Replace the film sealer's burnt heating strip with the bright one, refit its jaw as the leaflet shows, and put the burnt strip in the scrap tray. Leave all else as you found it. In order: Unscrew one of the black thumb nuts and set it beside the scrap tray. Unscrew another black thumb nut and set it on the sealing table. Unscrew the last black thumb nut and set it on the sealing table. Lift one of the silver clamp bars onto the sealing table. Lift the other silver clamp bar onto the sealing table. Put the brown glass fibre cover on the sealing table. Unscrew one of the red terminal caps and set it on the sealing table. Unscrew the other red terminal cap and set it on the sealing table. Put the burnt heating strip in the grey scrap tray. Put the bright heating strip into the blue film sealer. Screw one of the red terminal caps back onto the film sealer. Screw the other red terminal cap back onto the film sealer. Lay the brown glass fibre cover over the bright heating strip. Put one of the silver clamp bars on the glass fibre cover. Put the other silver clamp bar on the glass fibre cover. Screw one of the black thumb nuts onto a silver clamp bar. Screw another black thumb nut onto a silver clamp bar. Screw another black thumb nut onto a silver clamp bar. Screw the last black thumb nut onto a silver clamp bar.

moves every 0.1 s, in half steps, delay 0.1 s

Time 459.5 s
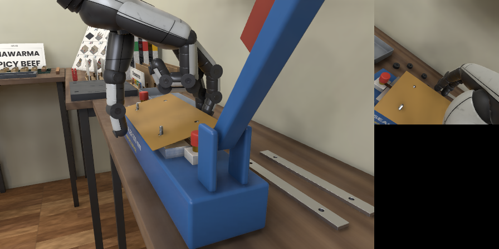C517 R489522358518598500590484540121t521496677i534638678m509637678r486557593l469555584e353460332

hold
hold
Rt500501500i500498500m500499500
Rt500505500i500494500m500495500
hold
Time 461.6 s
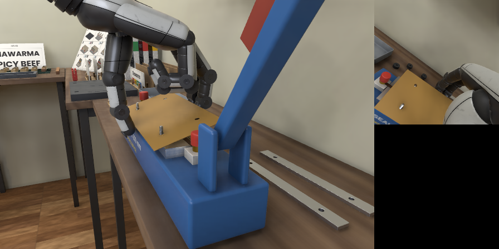C517 R489522358519598500590483540087t522508677i534620678m509614677r486558592l470556583e352460332

R500496500t500508500i499494500m500496500r500500496l501501496
R500494500t500508500i500495500r500501496
Rt500508500i500495500m500498500r500501496l501501497
R502496500m500499500r500501496l500501497
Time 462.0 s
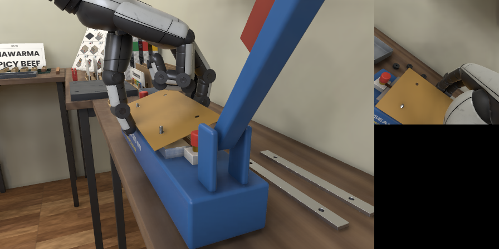C517 R489521358519598500590482540083t522510677i534618678m509610677r486558586l470557578e352460332

Rr500501496l500501497
R500496500r500501496l500501497
R500500500
Rt500509500r499502498l499501498
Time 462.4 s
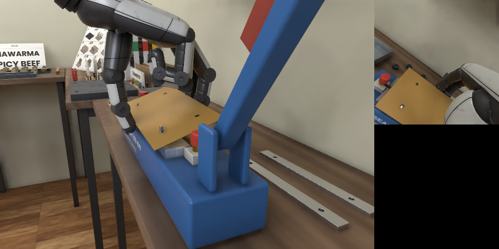C517 R489521358519598500590482539082t522510677i534617678m509610677r486559582l470558574e352460332

hold
hold
Rr500501499
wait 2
R498498500
hold
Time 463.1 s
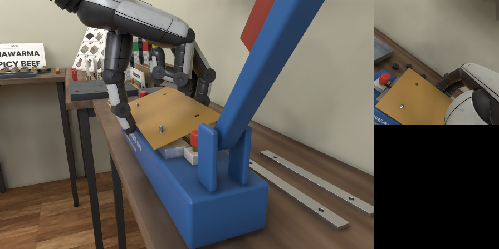C517 R489521358519598500590483540082t522510677i534617678m509610677r486561580l468559572e352460332

R498496500
R500494500
R500494500
R500494500
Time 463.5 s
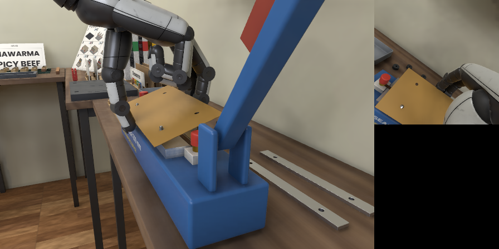C517 R489520358519598500590482540082t521510677i534617678m509610677r486561580l468559572e351460332

R498494500
hold
hold
hold
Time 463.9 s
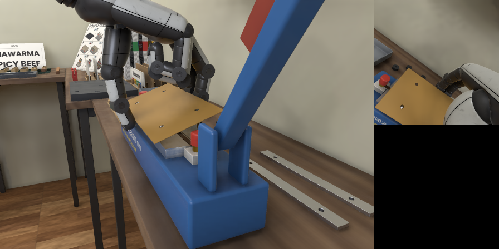C517 R489520358519598500590482540082t521510677i534617678m509610677r486561580l468559572e351460332

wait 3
R500492498
R500486498
R500480500
R502474500
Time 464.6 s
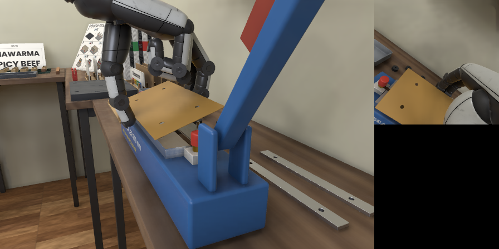C517 R489518358519598500590483540082t521510677i534617678m509610677r486561580l468559572e351460332

R509472508
R516474515
R524482523
R528492525
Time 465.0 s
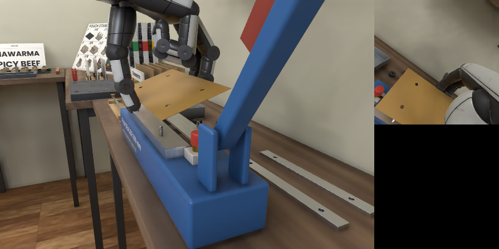C517 R491512360519598500590483540082t521510677i534617678m509610677r486561580l468559572e353460331

R527498527
R527496527
R527496527
R527498529
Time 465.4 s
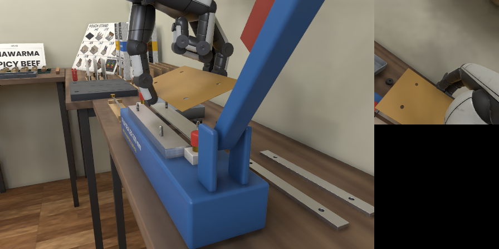C517 R497512367519598499590483540082t521510677i534617678m509610677r486561580l468559572e360459331

R525498529
R523498531
R523500531t502508500l501500500
R523504531
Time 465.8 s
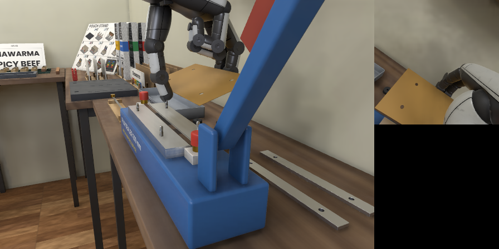C517 R503512373519598499590483540082t521510677i534617678m509610677r486561580l468559572e366458331

R521502530
R519500532
R516498534
R518502536
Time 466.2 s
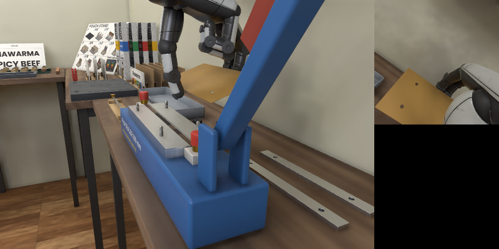C517 R507512380519598499590483540082t522511677i534617678m509610677r486561580l469560572e372458333

R518502534
R519504532
R519504532
R519510530
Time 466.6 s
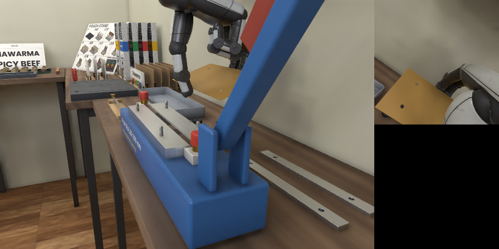C517 R512513388519598499590483540082t522511677i534617678m509610677r486561580l469560572e378458334

R516520523500500500500
R513530517499500504500
R508534512499500506500
R505536505499500508500
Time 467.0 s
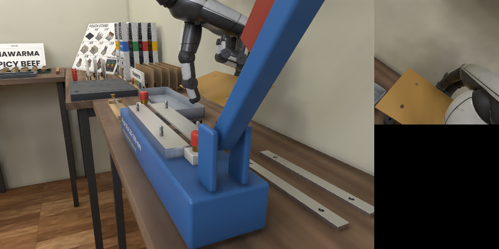C517 R515519393516599498591486540082t522511677i534617678m509610677r486561580l469560572e384459337

R502538500499500508500
R502536500497500508500
R502536498497502508500
R502536498497502508500
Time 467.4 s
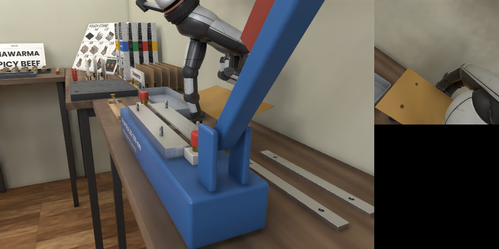C517 R516527394510599496591492540082t522511677i534617678m509610677r486561580l469560572e389460339

R502534498497500508500
R500528500499500508500
R500520500499500504500
R500510500
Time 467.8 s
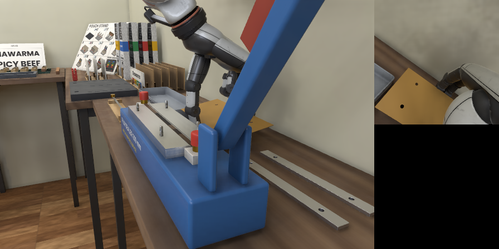C517 R517534394505600494592498539082t522511677i534617678m509610677r486561580l469560572e394461340

R498502500
hold
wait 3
R496498497
hold
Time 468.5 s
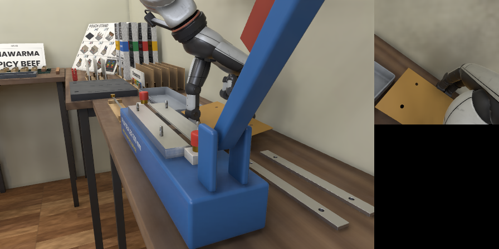C517 R517535394505600494592498540082t522511677i534617678m509610677r486561580l469560572e394461340

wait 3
R498498500
R498500502
R500502500
R500502500
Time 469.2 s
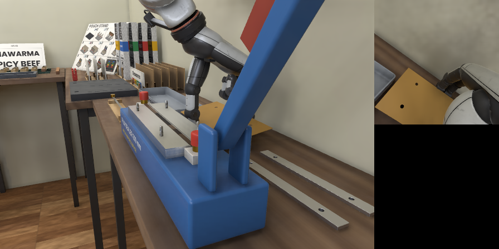C517 R516535394505600494592498540082t522511677i534617678m509610677r486561580l469560572e394461340

R500502498
R498502500
R498502498
R498502498
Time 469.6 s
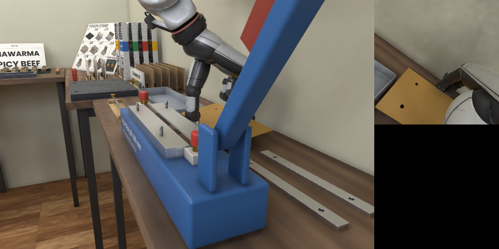C517 R517536394505600494592498540082t522511677i534617678m509610677r486561580l469560572e394461341

R500502498
R500502498
R498502498
R498502498
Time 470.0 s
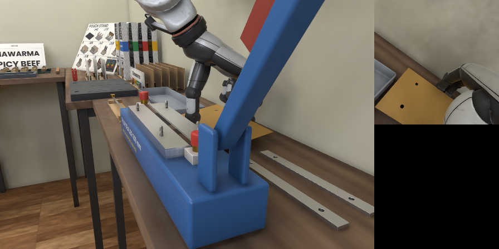C517 R517537394505600494592498540082t522511677i534617678m509610677r486561580l469560572e394461341

R498502498
R498498498
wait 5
Rt500504500i500497500
Rt500501500i500499500
Rt500499500i500501500m500501500
R500496500t500499500i500502500m500502500
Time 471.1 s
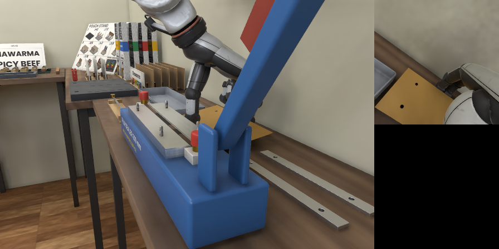C517 R517537393505600494592498540083t522510677i534618678m509610677r486561580l469560572e394461341

Rt500498500i500502500m500503500
Rt500498500i500502500m500503500
Rt500495500i500505500m500509500r500499502l501498503
R498498498t500497500m500512500r501495505l500498504
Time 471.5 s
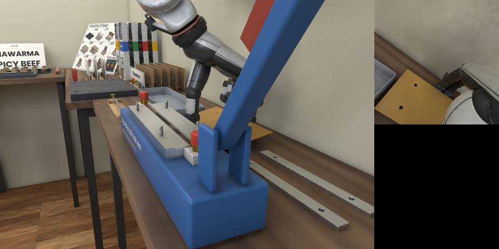C517 R517537394505600494592498540089t522507677i534621678m509613677r486561580l469559572e394461341

Rr500497508l501497508
Rt500501500r500499505l500499505
Rt500503500m500501501r500500503l500500504
Rr500500503l501500502
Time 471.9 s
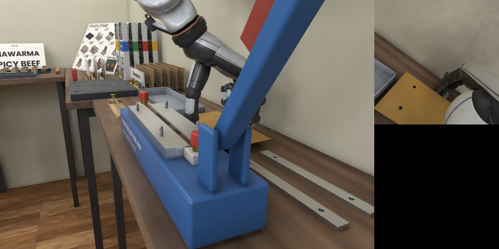C517 R517537393505600494592498540098t522505677i534625678m509624677r486557588l469556580e394461341

Rl501500502
Rt500502500r500500503l501500502
Rr500500503l500500502
Rt500503500i499499501r500500503
Rl500499501
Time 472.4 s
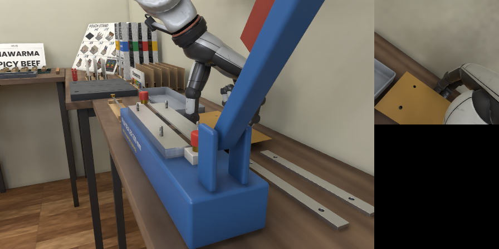C517 R517537393505600494592498540097t522507676i534625678m509625678r486557592l470556583e394461341

Rt499498500i499503500m500505499l501499501
Rt499490501i500510500m500512500
Rt499486500i500514500m500513500
Rt500492500i500508500m500507500
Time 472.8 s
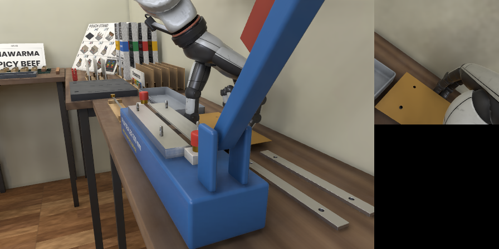C517 R517537393505600494592498540100t521506677i533628678m509628678r486557594l470555584e394461341

Ri500501500m500501500
hold
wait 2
R498488500
R498474500
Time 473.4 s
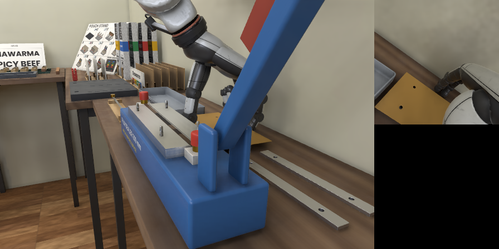C517 R517537393505600494592498540120t521495677i533637678m509637678r486557594l470555585e394461341

R494454499501500494500
R490442498504500489500
R488428498506500487500
R484424497504500489500
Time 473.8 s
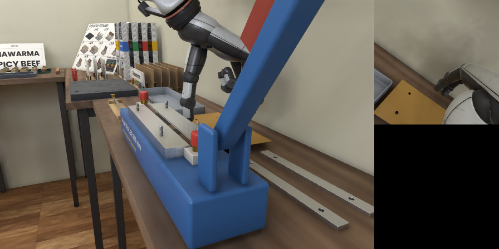C517 R516527393510599496592492539120t521495677i533637678m509637678r486557594l470555585e390460339

R468430496
R448440496
R431460497
R423476498
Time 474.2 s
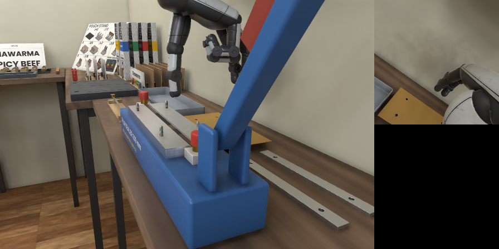C517 R507513393515599498591487539120t521496677i533637678m509637678r486557594l470555585e380458336

R418486495
R420490491
R427492489500500502500
R441496487
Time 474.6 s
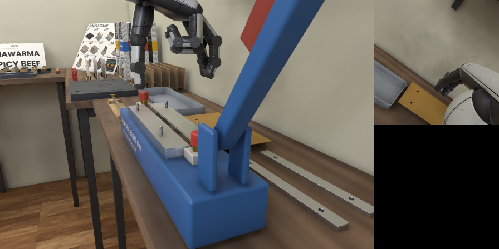C517 R490510392515599498591487539120t521495677i533637679m509637678r486557594l470555585e365458330

R457498490
R469500492
R485500495
hold
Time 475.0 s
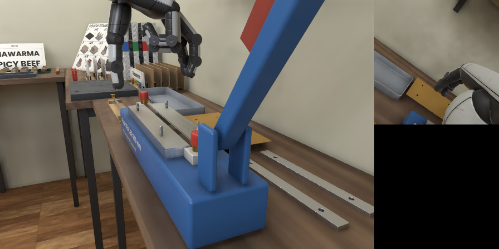C517 R482510389515599498591487539120t521495677i533637679m509637678r486557594l470555585e356460325

R500500500
hold
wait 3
R502500500
hold
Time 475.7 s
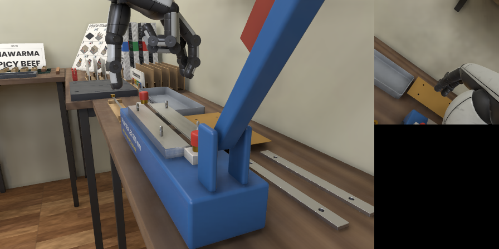C517 R482510390514599497591488539120t521495677i533637678m509637678r486557594l470555585e356460325

hold
hold
Rm500498500
Rt501498500i497503500m499480497
Rt501494499i493507499m498444475
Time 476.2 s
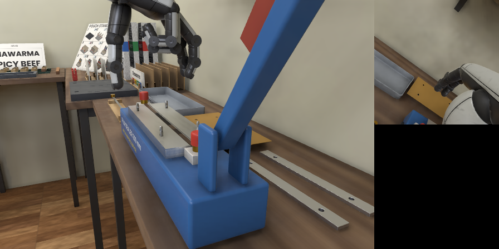C517 R482510390514599497591488539120t521495677i533637679m509637678r486557594l470555585e356459325

Rt500491499i490509498m499436448
Rt500491499i492507498m501455436
hold
hold
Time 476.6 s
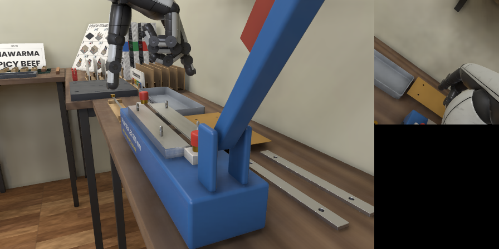C517 R482510390514599497591488539100t521485676i523648677m508566624r486557594l470555585e356459325

Rm500499496
hold
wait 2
R498498498502504500500t500507502i500490502
R498498500502510500500t500513502i500485502
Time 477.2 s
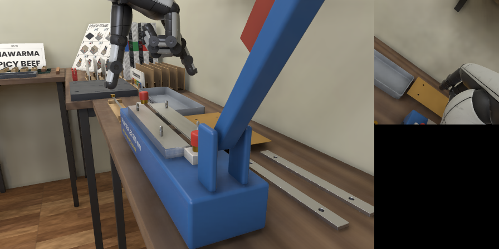C517 R482510390514599497591488539100t521484675i522649676m508562606r486557594l470555585e356459325

R496498499500518500500t500514501i500485501
R496500499500524502500i500489500
R496500499500528502500i500489500
R496500499500532502500i500489500
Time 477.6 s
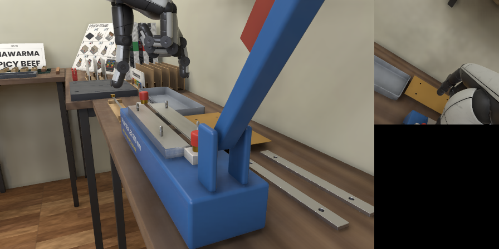C517 R481510390513599497595488527075t522499679i522630678m508562606r486557594l470555585e356460324

R494500499500536502500t500502498i500489500
R494502499501536504500t500509500i500489500
R496500499499534504500t500513500i500488500
R496500499500534502500t500512500i500488500
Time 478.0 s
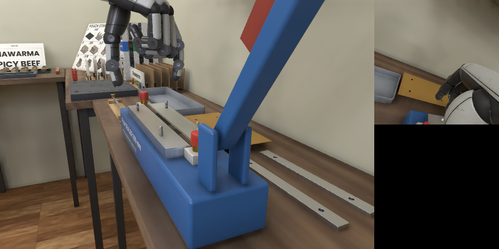C517 R481510390510599495599490502063t522504677i522615678m508562606r486557594l470555585e359459324

R496500499500536502500t500511500i500488500
R494500499499536504500t499511500i499488500
R496500499499536504500t499511500i499493500
R496502499499536504500t500511500i500494500
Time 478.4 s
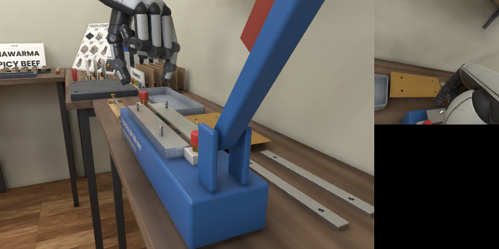C517 R480510390507600493596491475039t521520677i522599678m508561606r486557594l470555585e364458326

R496502499499536504500t501511500i500495500
R496500499499534504500t501512500
R496502499499534504500t500501500i500497499
R494502499501536504500t500503499i500494498m500500498r500500498l500500498
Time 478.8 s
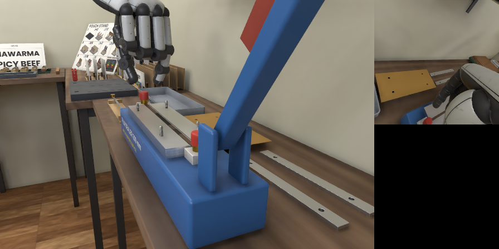C517 R480510390504600493586493450022t522534677i522593679m508561606r486557594l470555585e370458331

R494502499501536504500t500504500i499500500m500501500r499500500l500500501
R496502497499536504500t500504500r500500501l500500501
R496504497499536506500t500503500l500500501
R496504499501534506500
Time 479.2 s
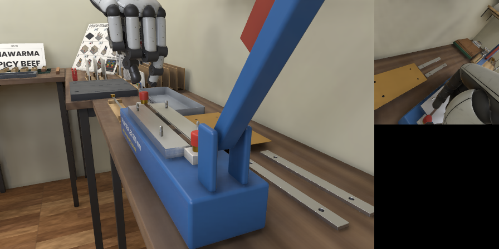C517 R480510390500600493570495428017t522538677i522592678m509562605r486557594l470555585e376458337

R498504498501534504500
R498504498499536504500
R498504498499532504500
R498504500501526504500
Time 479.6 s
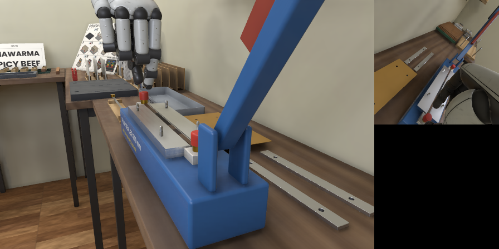C517 R480511390496600495548497412017t522539676i521593678m509562605r486557594l470555585e383459344

R498508498501516504500
R500510498500508502500
R498506498
R498502498
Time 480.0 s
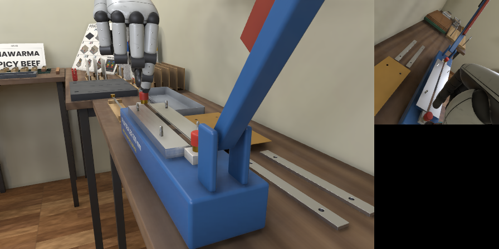C517 R480513390494600496536498407017t522540676i521593678m509562605r486557594l470555585e387461347

hold
hold
hold
R498502500
R498506500
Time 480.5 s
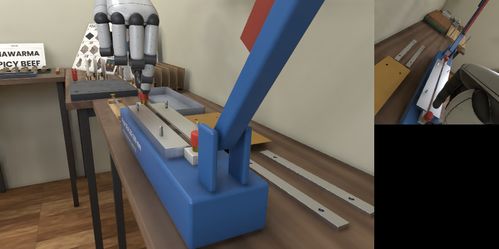C517 R480513390494600496536498407017t522540676i521593678m509562605r486557594l470555585e387461347

R498510498
R501510496
R503510496
R501510496
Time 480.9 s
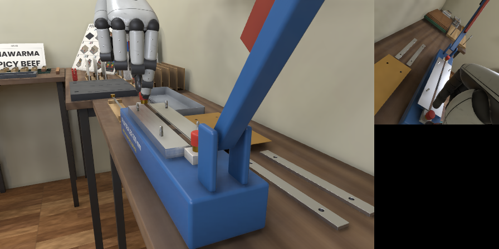C517 R480516390494600496536498407017t522540676i521593678m509562605r486557594l470555585e387461347

R500510498
R500508500
hold
hold
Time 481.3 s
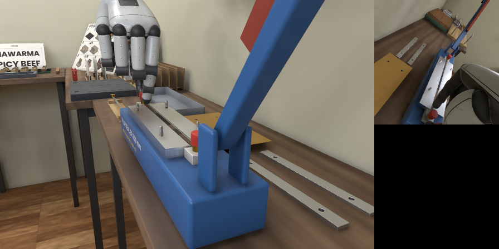C517 R481518390494600496536498407017t522540676i521593678m509562605r486557594l470555585e387461347

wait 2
Ri500497499
Rt500504501i501494500
Rt499504500
Rt499505500i500495500
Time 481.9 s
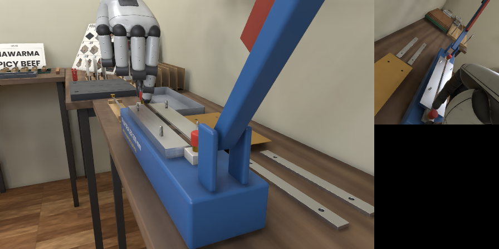C517 R481518390494600496536498407013t522542677i522589678m509562605r486557594l470555585e387461347

Rt500505500i500494500
Ri500494500
Rt500505500i500500499
Rt500505500i500501499
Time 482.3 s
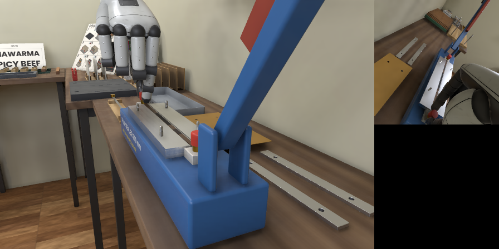C517 R481518390494600496536498407005t521547677i522584679m509562606r486557594l470555585e387461347

R498500500500498500500t500501499i500498499
R498498498500484500500t500504498i501491498m500499498r500500499l500500499
R498498498500464500500t500509497i502485496m500499495r500500496l501500496
R498498498500438500500t501514496i503482495
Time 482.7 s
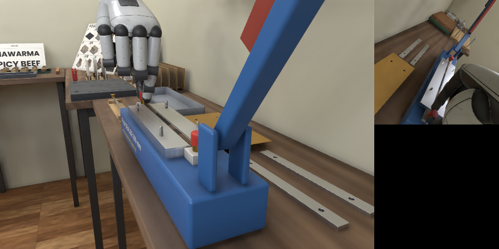C517 R481518390494600495544498410003t522549676i522584678m509562605r486557593l470555584e386460346

R496498499502418500500m500500495r500500496l501501496
R496496497502406500500t500514496m500500495r500500496l501501496
R498496498502404498500r500500496
R498498500503412496500t497513496m500500496r500501496l500501497
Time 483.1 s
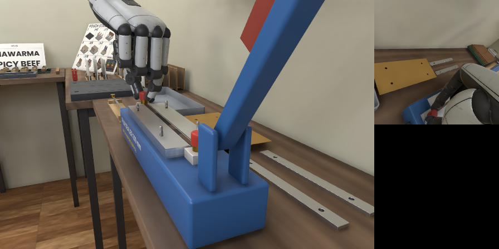C517 R479518390496600491587499452001t525550676i522582678m509562598r486557587l471556578e373458334

R498498500505418497500t496513496m500500496r500501496l500501497
R498498500505426497500
R496498499504434499500t495512496m500500496r499501496l500501497
R496498497502442498500
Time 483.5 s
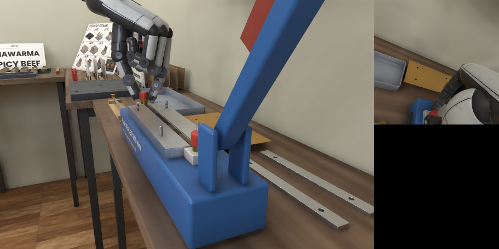C517 R478518390501600491600499502001t526551676i522583679m509562594r487558583l470558575e361459326

R497498495502446498500t494511496m500501496r499502498l500501498
R499498494504446499500
R499496494504446499500m500501498r500502499l500501499
R501496494502446498500
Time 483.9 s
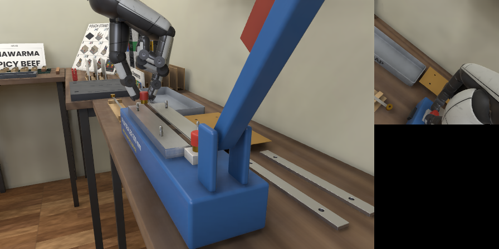C517 R477518389505600493588499548000t526552676i522582679m509564590r486559580l469559573e358459326

R501496494502446500500t492510497i503483494r500502499
R501496494502444500500
R503496494502442500500
R503496494502440500500
